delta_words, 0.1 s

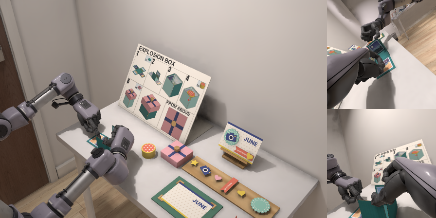R -205 871 1052, -44 40 80, 60 -53 60, 13, tips 20 11 121, 21 35 72, 5 43 74, -11 40 67, -27 37 59. L -311 957 1154, 20 97 -16, -74 26 62, 0, tips 33 -78 95, 26 -105 123, 5 -40 64, -11 -37 59, -27 -36 55. Base. Camera 974, -1 59 81, 100 1 0

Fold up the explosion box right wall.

R left 2 down 4 tipaway 0 open 4t496496500i500500501m500500500r500501499l500500500 L up 24 tipaway 0t500500500i500496498m500500501r500500500l500501500 B500500500
